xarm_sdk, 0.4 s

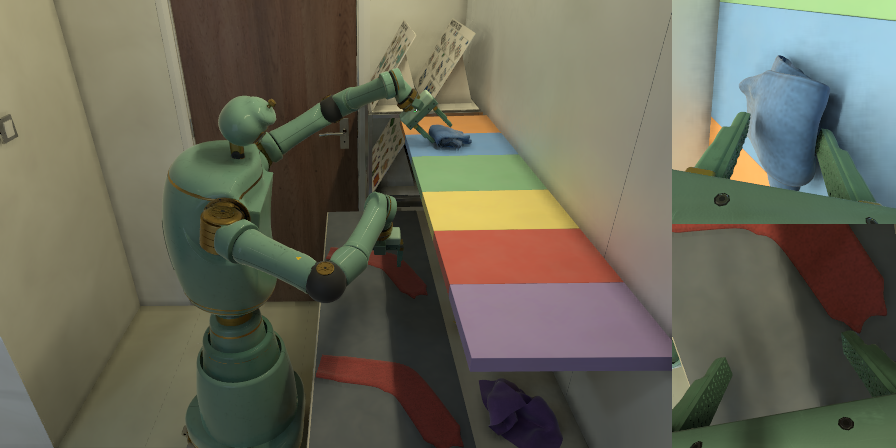R 479 -103 974, 2 25 -97, 100 -4 1, 100. L 674 164 1272, 71 0 -70, -70 0 -71, 60. Base. Camera 401 -1295 1767, -3 87 -49, 100 2 -3
right.set_servo_cartesian([478.7, -103.3, 973.8, 179.6, -14.7, 87.6])
right.set_gripper_position(772)
left.set_servo_cartesian([674.4, 163.8, 1271.9, -134.8, 0.0, -90.3])
left.set_gripper_position(464)
base.move(0.0, 0.0, 0.0)

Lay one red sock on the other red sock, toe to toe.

right.set_servo_cartesian([478.7, -103.6, 973.7, 179.6, -14.6, 87.6])
left.set_servo_cartesian([640.9, 165.3, 1281.5, -135.1, 0.0, -90.3])
